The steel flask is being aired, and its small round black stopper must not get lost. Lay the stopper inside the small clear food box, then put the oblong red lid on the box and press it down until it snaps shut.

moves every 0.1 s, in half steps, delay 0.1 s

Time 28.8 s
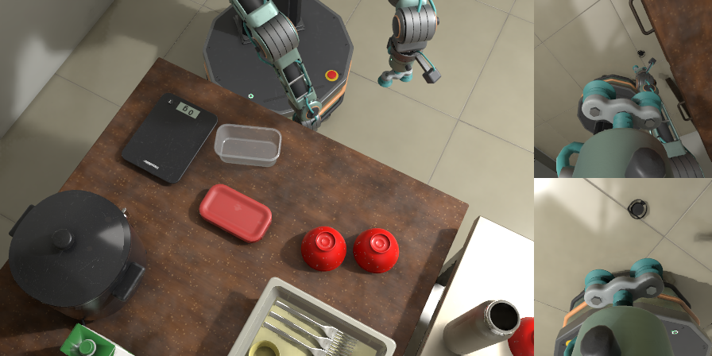C567 R523923450498600503407499464040e501797464 L568777422500600501404500471040e570708503

R498560512496488497500e497562530
R500544512498490498500e497546526
R501528508498494498500
R501512504
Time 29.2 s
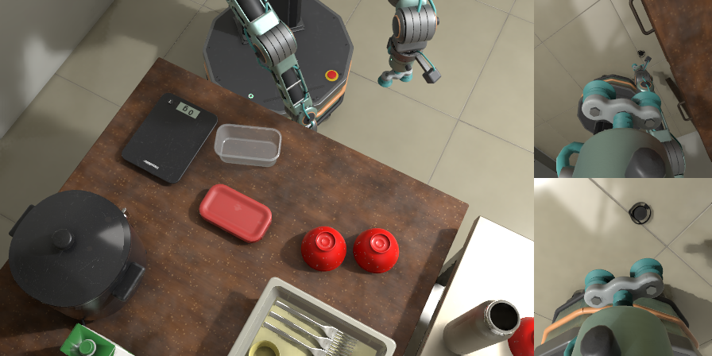C567 R522938452499600501410500456040e500812472 L568777422500600501404500471040e569708503

hold
hold
hold
R500502500 L500502500
R500508500e500508500 L500508500e498508502
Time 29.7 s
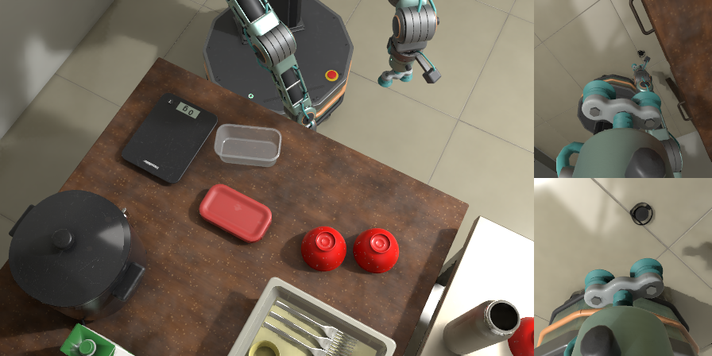C567 R522939453500600500411500455040e500813472 L568777422500600501404500471040e569708503

R500518500e502518498 L500518500e498518502
R500528500e502528498 L500528500e500530500
R500536500e500536500 L500536500e502538500
R500544500e498546502 L500544500e500542500
